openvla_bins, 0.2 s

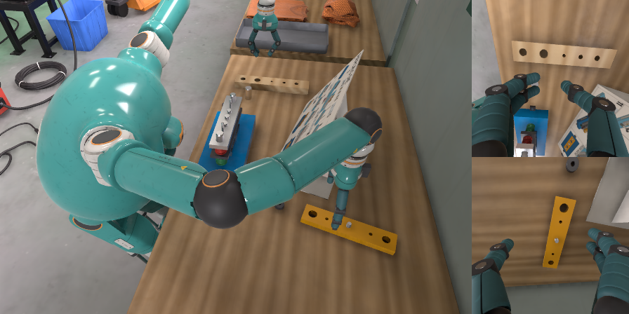R 238 103 795, 1 69 73, 20 -72 67, 115, tips 0 -67 145, 12 65 147, -12 65 147. L 104 -396 1251, 1 70 71, 99 11 -12, 32, tips 0 25 145, 12 -24 146, -12 -24 147. Base. Camera 784, -1 -70 -71

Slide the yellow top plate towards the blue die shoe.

158 139 157 128 145 146 233 128 128 128 128 128 128 128 128 128 128 128 128 128 128 128 64 128 128 128 128 128 128 128 128 128 128 128 128
